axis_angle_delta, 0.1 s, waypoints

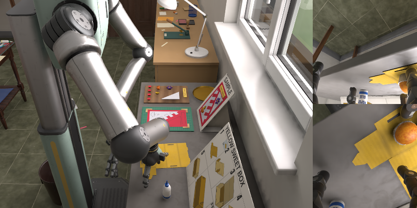R 294 -178 38, 4 8 -100, 43 90 9, 111, tips 0 -68 147, 23 102 130, 0 61 150, -23 102 130. L 190 -125 21, 33 -42 -84, 72 69 -6, 126, tips 0 76 145, 23 -103 129, 0 -74 147, -23 -103 129. Base. Camera 294 -985 963, 2 81 -58, 100 -3 -1

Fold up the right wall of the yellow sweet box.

right position: 0.6 0.4 -0.4; rotation: 0.10 0.50 -0.86 0.7; gripper: 8.7; thumb: 0.0 1.4 -0.2; index: 0.0 0.1 -0.1; middle: 0.0 -1.2 -0.3; ring: 0.0 0.1 -0.1
left position: 0.3 0.3 -0.8; rotation: -0.61 0.79 0.02 2.4; thumb: 0.0 -0.4 0.1; index: 0.0 -0.1 0.0; middle: 0.0 0.0 0.0; ring: 0.0 0.0 0.0
base: 0.1 0.0 0.0
